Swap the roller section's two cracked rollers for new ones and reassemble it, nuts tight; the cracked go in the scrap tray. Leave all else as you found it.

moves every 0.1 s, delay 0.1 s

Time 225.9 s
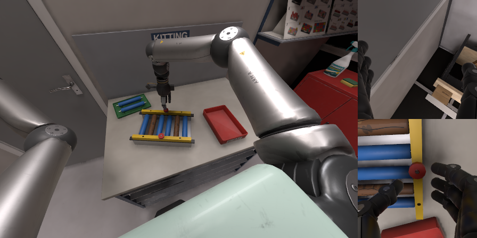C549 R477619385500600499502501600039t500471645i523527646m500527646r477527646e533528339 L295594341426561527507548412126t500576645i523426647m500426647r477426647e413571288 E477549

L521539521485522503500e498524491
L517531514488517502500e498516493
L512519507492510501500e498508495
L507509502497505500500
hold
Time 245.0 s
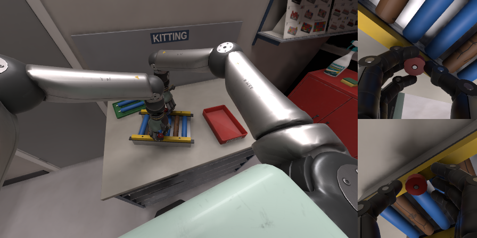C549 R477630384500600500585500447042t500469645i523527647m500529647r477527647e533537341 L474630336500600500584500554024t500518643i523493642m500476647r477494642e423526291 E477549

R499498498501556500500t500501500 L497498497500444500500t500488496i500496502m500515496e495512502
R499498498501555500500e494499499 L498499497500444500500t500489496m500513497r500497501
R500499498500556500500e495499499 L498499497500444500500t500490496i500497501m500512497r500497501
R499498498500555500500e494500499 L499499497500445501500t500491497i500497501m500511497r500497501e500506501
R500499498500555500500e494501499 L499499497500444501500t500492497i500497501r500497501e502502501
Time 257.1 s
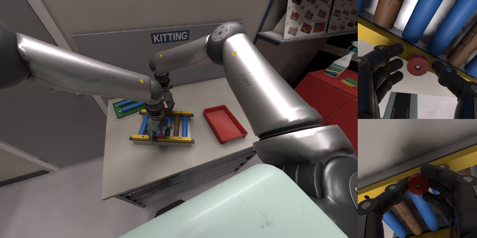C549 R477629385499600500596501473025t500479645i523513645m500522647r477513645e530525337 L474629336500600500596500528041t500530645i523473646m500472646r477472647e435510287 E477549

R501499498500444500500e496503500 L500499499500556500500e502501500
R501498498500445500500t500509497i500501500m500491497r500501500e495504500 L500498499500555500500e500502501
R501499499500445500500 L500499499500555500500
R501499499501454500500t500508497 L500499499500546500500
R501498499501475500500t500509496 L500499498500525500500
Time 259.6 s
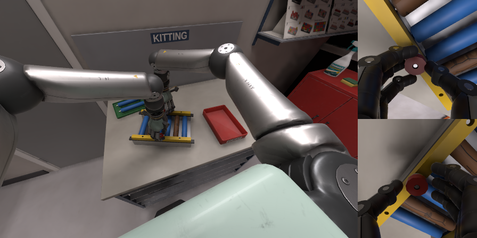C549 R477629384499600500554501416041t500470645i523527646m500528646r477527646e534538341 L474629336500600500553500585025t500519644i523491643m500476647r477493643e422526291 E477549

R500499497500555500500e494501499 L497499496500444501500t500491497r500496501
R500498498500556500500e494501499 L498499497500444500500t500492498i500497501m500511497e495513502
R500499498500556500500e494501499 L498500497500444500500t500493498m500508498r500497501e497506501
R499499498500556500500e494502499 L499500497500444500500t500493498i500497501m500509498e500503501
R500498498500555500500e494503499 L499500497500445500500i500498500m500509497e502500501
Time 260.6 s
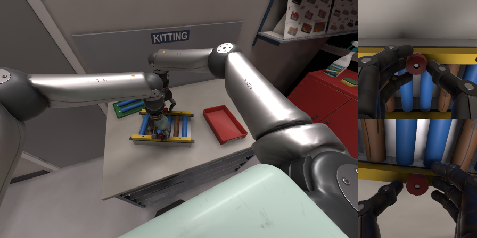C549 R477629384500600500400500497041t500470645i523527646m500528646r477528646e533537341 L474629336500600500400500502026t500521645i523485645m500478647r477487645e420532292 E477549

R500498498500556500500e495501499 L500499498500444500500t500489496i500502499r500502499e500500500
R501499498500556500500e496501499 L500499498500444499500m500512496e500499500
R500499498500556500500e496503500 L500499499500444500500t500488496i500502499m500513496r500502499e500502500
R500500498500556500500e496503500 L501499499500444500500t500489497r500501500e501504501
R500500499500555500500 L501499499500445500500e501503501
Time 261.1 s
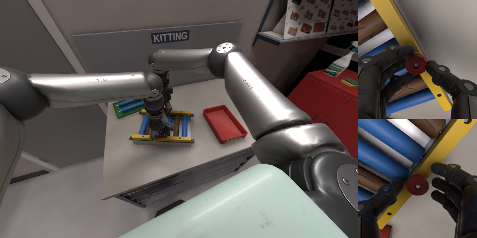C549 R477629384500600499449501586041t500470645i523527646m500528646r477528646e533537341 L474629336500600500450500414025t500520645i523487644m500477647r477489644e420532292 E477549

R500499499500547500500 L500499500500453500500
R501499499500525500500 L500500500500474500500
R501499499500507500500 Lt500491497i500500501m500512497r500499500
R500499498 L500499500501499500500t500492497i500499501m500510497
hold
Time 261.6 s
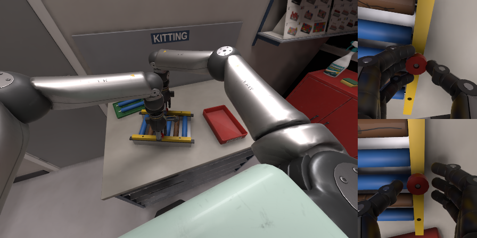C549 R477629385500600499500501600041t500470645i523527646m500528646r477528646e534540341 L474629336500600499502499400025t500520645i523488645m500478647r477489645e420534292 E477549

Lt500493498r500499501
Rt500502500i500498500m500497500r500498500 L500500500500501500500t500496498m500506498
R500498499501498500500t500506500i500494500m500494500r500494500 L500499500500503500500t500499500m500501500r500501500
R500498499501496500500t500509500i500491500m500491500r500491500 L500499500500505500500t500501500m500499500r500500499
R501499499500494500500t500506500i500495500m500495500r500495500 L500499500501506500500i500499500m500499500
R501499498500490500500t500504500i500495500m500495500r500495500 L500500499501509500500i500498500m500498500r500498500
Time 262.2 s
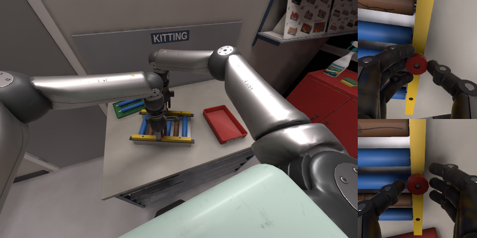C549 R477629385500600500497500600032t500474645i523523647m500524647r477523646e534539341 L474629336500600499499499400028t500522645i523487645m500477647r477488645e420534292 E477549

R500499498500483500500t500499500i500500501m500499500r500500501e493495498 L499500499500517500500t500500499e504495500
R500499499500472500500t500510497i500495499m500494498r500495499 L499500499500529500500t500503499i500495500m500495500r500495500
R500499498500457500500t500522491i500489496m500487496r500489496 L500499498500544500500t500508500i500489501m500493500r500488501
R500499498500446500500t500531485i500484494m500482494r500484494 L500499498500554500500t500509499i500488501r500487501e507485498
R499498499500442500500t500526487i500489495m500483494r500489495 L500499498500558500500t500506500m500498500r500489502
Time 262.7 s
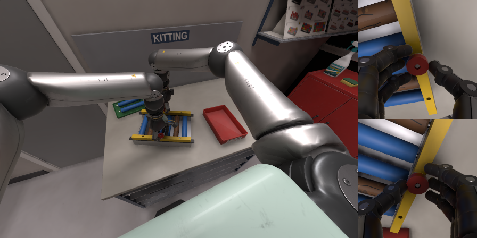C549 R477629385500600499453501588025t500479644i523516646m500522647r477516646e533536341 L474629336500600500454500411035t500526645i523482645m500473647r477483645e421530292 E477549

R498498500501442500500t500524489i500493498m500480494r500494498e490487495 L499499499500558500500t500502500i500494501e509483497
R497498500501441500500t500519492i500499501m500482495r500500501 L498500499500559500500t500499501m500502500
R497498499500441500500t500515494i500502502m500483495r500502502 L498500499500558499500t500499500
R496498499500441500500t500513496i500504502m500485496r500504502 L499499499500558499500t500499500e511484497
R496498498500442500500t500510497i500505502m500486497r500504502 L499499498500557500500
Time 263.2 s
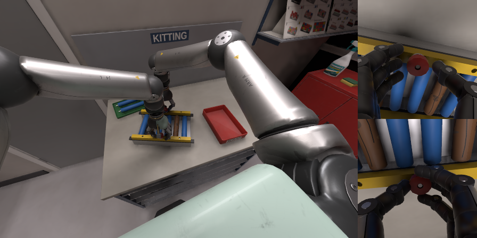C549 R477629385500600500400500497024t500482643i523506643m500524647r477506643e531529339 L474629336500600500400500502042t500530645i523472647m500471647r477473647e425521290 E477549

R497498497500442500500t500509497i500505501m500488497r500504501e492496497 L499499498500557500500
R498498497500443500500t500507497i500504501m500490497r500504501e494502499 L499499498500556500500
R498499497500445500500t500506498i500504501m500490497r500504501e496502499 L500498498501555500500
R498499496500445500500m500489497e496502500 L500498498500555500500e510491497
R499498496500445500500t500508498i500501501e497503500 L500499498500555500500e504498500
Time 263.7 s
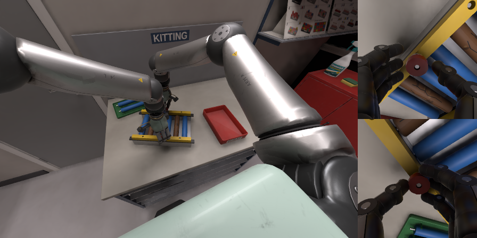C549 R477629385500600500447500415025t500480644i523511644m500523647r477511644e530525337 L474629336500600500445500584041t500530645i523472647m500472647r477473647e433512287 E477549

R499499497500444500500t500512496i500499500m500488497r500499500e497503500 L499500499500555499500e502500500
R500499497501444500500m500489497 L499499499500555499500e501501500
R500498497501444500500e496501499 L499498498500556500500e501501501
R501498497500444499500t500511497e497506501 L499498498501556500500e498503502
R501499497500446500500t500509497m500489497e497506501 L500499499500555500500e500502501
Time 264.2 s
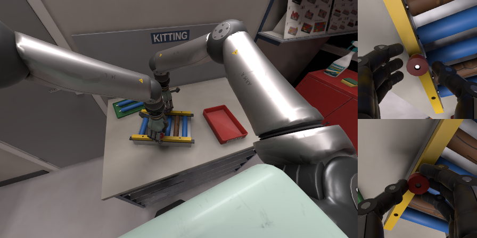C549 R477629385499600500557501418025t500479645i523512645m500522647r477512645e530524337 L474629336500600500556500583041t500530645i523472647m500472647r477473647e435510286 E477549

R501499497500444500500m500490497r500501500e496502500 L500499499500556500500e502502501
R501499498500444500500t500508498i500501501m500491498e496501499 L501499498500556500500e500503501
R501499498500444500500t500508498r500502501e496504500 L500499498500556500500e498504502
R501499498500445500500e497504501 L500499499500555500500e498504502
R501499499501445500500t500507498i500501500e497503500 L500499499500555500500e502500501
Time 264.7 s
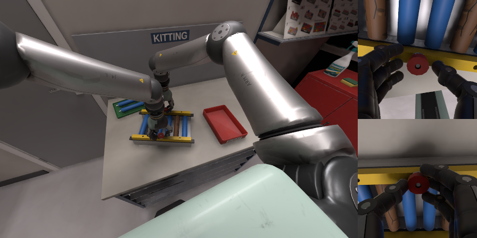C549 R477629385499600500600501509026t500479645i523513646m500522647r477513645e530525337 L474629336500600500600500492041t500530645i523472647m500472647r477473647e434511287 E477549

R501499499501445500500m500492498 L500500498500555500500
R501499499500457500500t500505498i500502500m500493498r500501500 L500500498500543500500
R501499499500479500500t500504498r500502500 L499499499500521500500
L499499499500505499500
Rt500506498m500492498r500501500
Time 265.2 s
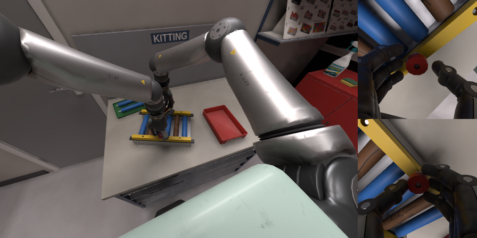C549 R477629385500600499562501579026t500478645i523515646m500522647r477514646e528523337 L474629336499600500563500422041t500530645i523472647m500472647r477473647e438508286 E477549

R500499499t500509497i500498499m500491497r500498499
R500499499t500505499i500499500m500495499r500499500 L500499499500499500500t500497500i500504500m500504500r500504500
R500499499500502500500t500500501i500500501m500501500r500500501 L500499499500497500500t500493500i500505500m500506500r500505500e497505502
R500499499500504500500t500499500i500502500r500501500e499509503 L500500499500495500500t500490500i500505500r500505500e494508503
R500500499500506500500t500499500i500502500m500501500r500502500e500511504 L499500499500494500500t500495500i500505500m500506500r500505500e493508504
